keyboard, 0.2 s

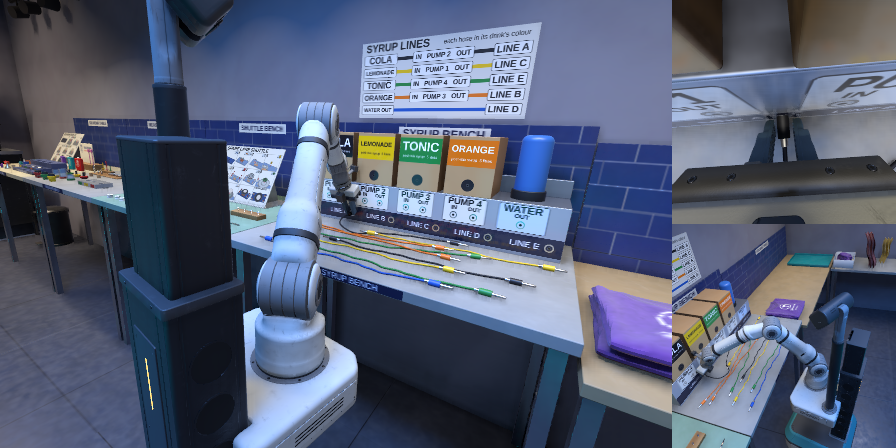R 69 296 1279, 28 86 42, 84 -1 -55, 21. Base. Camera 348, 1 27 96, 100 -4 0

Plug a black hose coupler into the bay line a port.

> r5 z8
